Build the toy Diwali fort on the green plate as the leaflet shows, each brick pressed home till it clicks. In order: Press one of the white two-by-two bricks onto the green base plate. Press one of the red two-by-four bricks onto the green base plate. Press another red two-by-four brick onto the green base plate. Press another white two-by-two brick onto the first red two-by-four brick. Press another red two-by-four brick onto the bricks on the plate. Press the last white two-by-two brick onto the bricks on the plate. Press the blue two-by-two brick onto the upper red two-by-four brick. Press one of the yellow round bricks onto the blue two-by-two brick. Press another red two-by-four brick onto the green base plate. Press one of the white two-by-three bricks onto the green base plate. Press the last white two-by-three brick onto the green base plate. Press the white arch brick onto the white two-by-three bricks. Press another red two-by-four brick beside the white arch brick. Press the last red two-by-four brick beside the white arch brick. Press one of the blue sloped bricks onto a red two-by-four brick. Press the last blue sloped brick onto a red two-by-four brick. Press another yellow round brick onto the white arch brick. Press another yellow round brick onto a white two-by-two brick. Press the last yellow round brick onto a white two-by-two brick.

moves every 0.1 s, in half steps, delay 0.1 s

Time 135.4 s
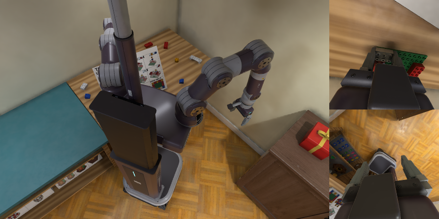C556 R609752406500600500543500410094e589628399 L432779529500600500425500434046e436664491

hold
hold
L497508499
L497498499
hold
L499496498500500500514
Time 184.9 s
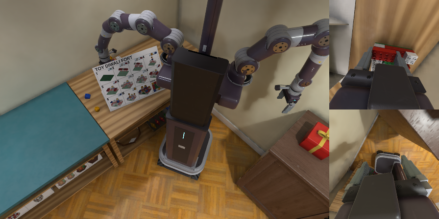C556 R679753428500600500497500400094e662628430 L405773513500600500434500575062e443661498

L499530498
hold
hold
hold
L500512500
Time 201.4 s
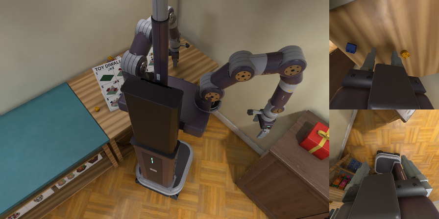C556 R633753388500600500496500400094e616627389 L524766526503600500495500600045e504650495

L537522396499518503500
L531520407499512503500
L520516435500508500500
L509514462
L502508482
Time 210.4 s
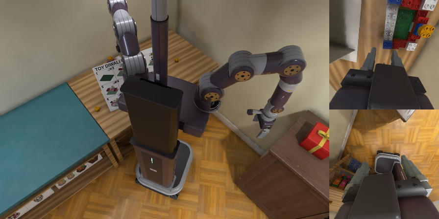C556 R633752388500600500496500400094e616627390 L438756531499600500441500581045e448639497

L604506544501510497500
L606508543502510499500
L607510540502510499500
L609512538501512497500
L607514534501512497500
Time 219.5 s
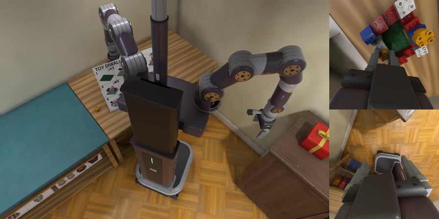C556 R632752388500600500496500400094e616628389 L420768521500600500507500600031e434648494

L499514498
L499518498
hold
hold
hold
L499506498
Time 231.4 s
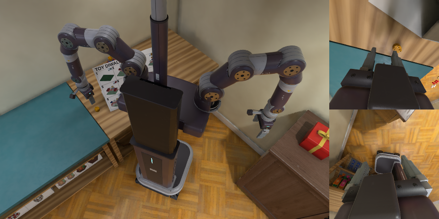C556 R632752388500600500496500400094e615628390 L387768445500600501570501429046e402643442

L526524477499504498500
L510514492
L502504499500502500500
hold
hold
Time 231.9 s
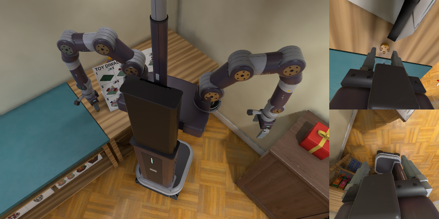C556 R632752388500600500496500400094e615628390 L393773438500600500566500425046e401646438

hold
hold
hold
L501500502
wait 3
L503510501
L505522502500498500500
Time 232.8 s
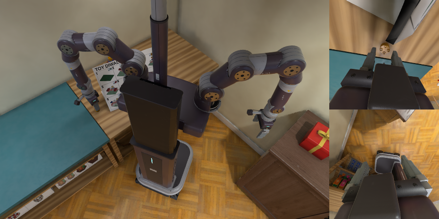C556 R632752388500600500496500400094e615628390 L394773438500600500566500425046e401647438

Re498500501 L505528502e484528504
L501528502e482526503
L501520502
L501510502
hold
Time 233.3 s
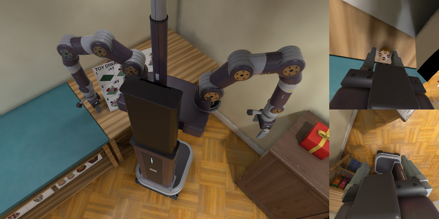C556 R632752388500600500496500400094e615628390 L394780439501600500566500425046e398653438

hold
L500500500500500500460
L500500500500500500460
L500498500500500500460
L500498500500500500490
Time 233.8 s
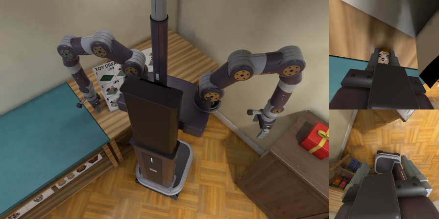C556 R632752388500600500496500400094e615628390 L394780439501600500566500425031e397653438

L501500502500500500490
L501500502500500500490
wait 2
L491490504
L478480509
L458470525500494500500
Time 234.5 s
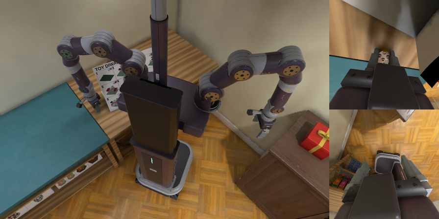C556 R632752388500600500496500400094e615628390 L394780439501600500566500425031e398653439

Re502500499 L440466544500486500500e510478531
L431466571500478500500
L436470591500474500500
L449474603500472500500
L465476610503472501500
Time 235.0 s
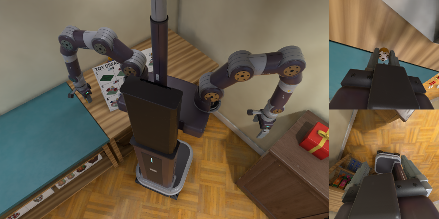C556 R632752388500600500496500400094e615628390 L378771454500600499577499436031e399648449

L480480617503472501500
L494484620502472499500
L506488617502472499500
L517490618502472499500
L527492616502472499500
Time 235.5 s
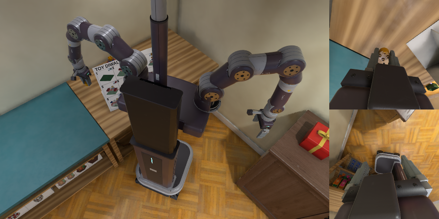C556 R632752388500600500496500400094e615628390 L374767482500600499590499456031e405649468

L535494615503472501500
L545496611503472501500
L551498607502472499500
L554504597502476499500
L550508581502482499500
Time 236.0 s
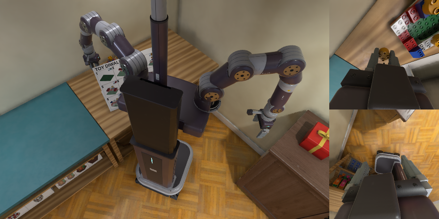C556 R632752388500600500496500400094e615628390 L383765513500600500598500482031e415653485

L536510555502488499500
L520510531
L509506512
hold
hold
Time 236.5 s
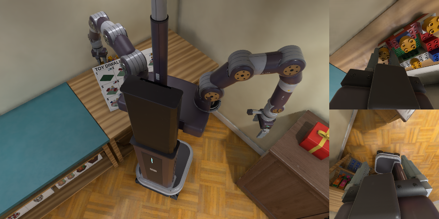C556 R632752388500600500496500400094e615628390 L393767529500600500600500494031e421658492

hold
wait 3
L500498496
hold
L499498498
L500500500
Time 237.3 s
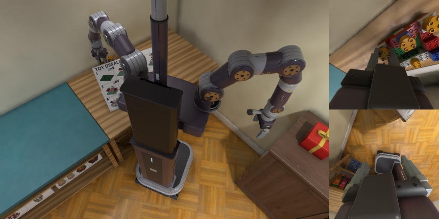C556 R632752388500600500496500400094e615628390 L393767529500600500600500494031e421658492

hold
hold
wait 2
L500500500
L500502500500498500500
L500504500
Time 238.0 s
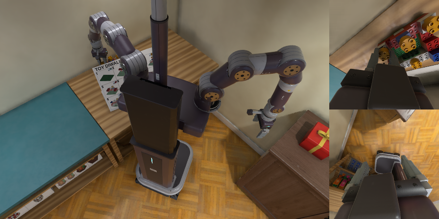C556 R632752388500600500496500400094e615628390 L393768529500600500600500494031e421658492

L499504498
L499508498
L499510498
L499514498
L499518498
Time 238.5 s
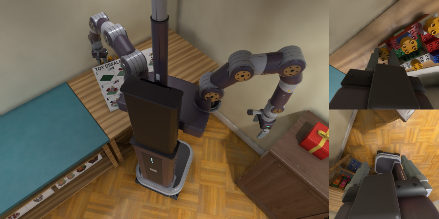C556 R633753388500600500496500400094e615628390 L393769529500600500600500494031e421660492

L499516498
hold
hold
L499508498
L499502498500500500514
L499502498500500500511
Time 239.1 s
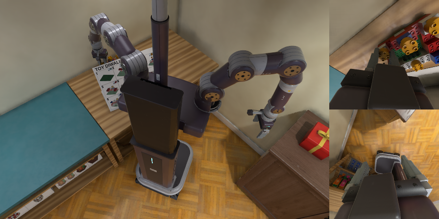C556 R633753388500600500496500400094e615628389 L393769529500600500600500494031e421660492

hold
hold
L501496497
hold
hold
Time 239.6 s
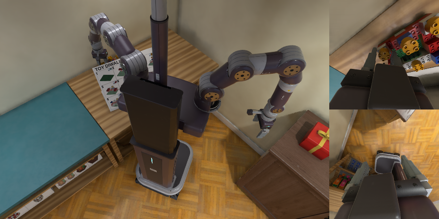C556 R632752388500600500496500400094e615628390 L393770529500600500600500494042e421660492

hold
hold
L499484498
L499466496
L495438487500494500500
L488416475500488500500
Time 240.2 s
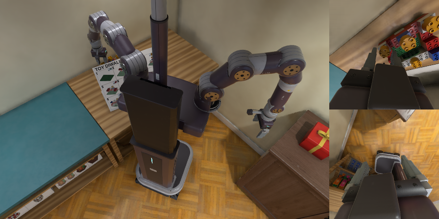C556 R632752388500600500496500400094e615628390 L392765528500600500600500495042e421657492

L473410452499480498500
L458420430497474499500
L445438412497474499500
L440460403500474500500
L437480396500472500500
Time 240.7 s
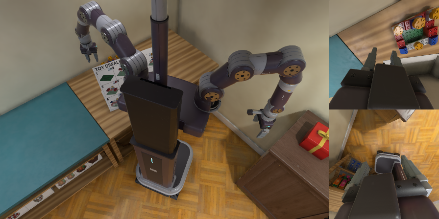C556 R632752388500600500496500400094e615628390 L382745512500600501599500515042e418638480

L435492392497472499500
L441500401497476499500
L448502413498478501500
L461502436498486501500
L477502462498494501500
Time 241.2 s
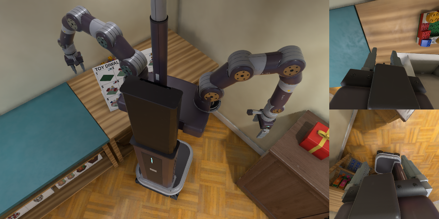C556 R632752388500600500496500400094e615628389 L367744487501600501593499537042e408635465

L488500481
hold
hold
hold
hold
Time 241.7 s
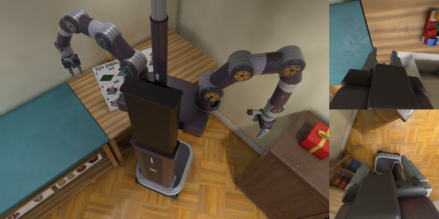C556 R632752388500600500496500400094e615628390 L364744483500600500593500538042e406636462

hold
hold
hold
hold
hold
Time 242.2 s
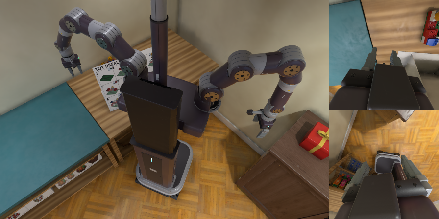C556 R632752388500600500496500400094e615628390 L364744483500600500592500538042e406636462

done
